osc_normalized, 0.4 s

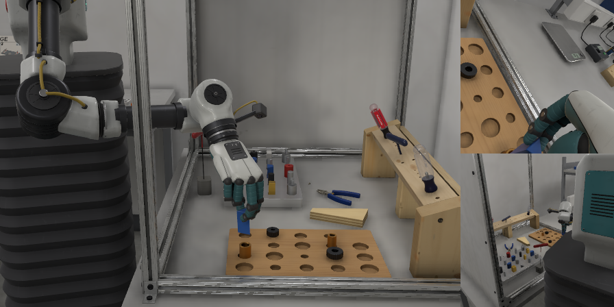R 349 -533 887, 0 -1 -100, 30 -95 1, 8, tips 15 32 124, 24 54 125, 6 55 125, -10 41 57, -22 42 51. Base. Camera 123 -1431 1315, 20 93 -32, 98 -22 -1

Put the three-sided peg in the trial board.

[0.003, 0.125, 0.002, 0.002, 0.001, 0.308, 1.00, -0.003, 0.008, -0.003, 0.000, 0.000, 0.000, 0.000, 0.000, 0.000, 0.000, 0.006, -0.003, 0.000, 0.000, 0.000, 0.000, 0.000, 0.000]
